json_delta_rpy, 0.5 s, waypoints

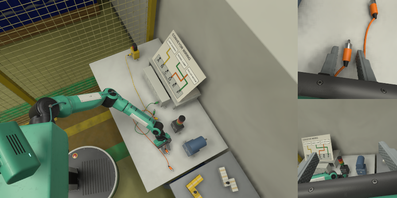R 465 -246 659, 81 57 -15, 56 -82 -11, 110. L 694 54 17, 28 -61 -74, -91 -41 0, 32. Base. Camera 468 -140 1460, 10 38 -92, 99 -16 5

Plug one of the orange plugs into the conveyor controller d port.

{"right": {"position": {"x": 0.2, "y": 0.3, "z": 0.0}, "rotation": {"roll": -0.1, "pitch": 0.0, "yaw": 0.0}}, "left": {"position": {"x": -0.1, "y": 0.0, "z": 0.1}, "rotation": {"roll": -0.1, "pitch": -0.3, "yaw": -0.3}, "grip": 0.00}, "base": {"forward": 0.2, "left": 0.1, "turn_left": 0.0}}
